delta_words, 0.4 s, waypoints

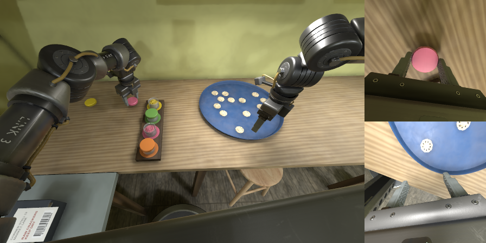R 297 407 318, 0 100 0, 75 0 66, 78. L -272 509 552, -14 98 10, 57 0 82, 59. Base. Head -9 52. Camera 544, 0 78 62, 100 0 0

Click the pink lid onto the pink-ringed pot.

R right 0 L right 34 up 55 near 51 tipnear 1 tipleft 1 close 5 B500500500
